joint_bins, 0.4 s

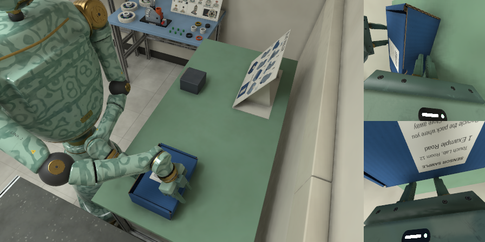R joints 64 4 -86 54 57 -66 75, 606 -26 856, 48 5 -88, -9 100 0, 44. L joints 19 -1 -75 80 -13 -92 25, 396 -46 816, 81 7 -58, -57 -6 -82, 8. Torso joints 407. Base. Camera 772 -327 1726, -32 54 -78, 87 50 -1

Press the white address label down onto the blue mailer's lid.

127 130 128 135 127 124 133 102 128 128 128 128 128 128 128 21 128 128 128 128
